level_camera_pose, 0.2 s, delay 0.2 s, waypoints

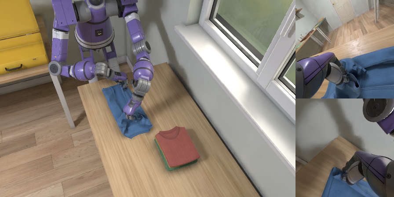R -127 1182 1080, 10 99 4, 94 -10 33, 0, tips 14 40 123, 22 52 126, 2 50 125, -13 47 121. L -60 1163 823, 8 99 10, 67 -12 73, 0, tips 15 -38 125, 21 -51 126, 5 -50 125, -12 -47 122. Base. Camera 2013, 3 77 63, 100 -3 0
R468795520510599504594490533000t500500500i500500500m500500500r500500500 L485791456508599510567488573000t500500500i500500500m500500500r500500500 B500500500

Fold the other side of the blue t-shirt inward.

R468796520t506535481i497475487m503489494r500501500 L484792455508599509567488573000t505459478i497524488m500510493r500499500
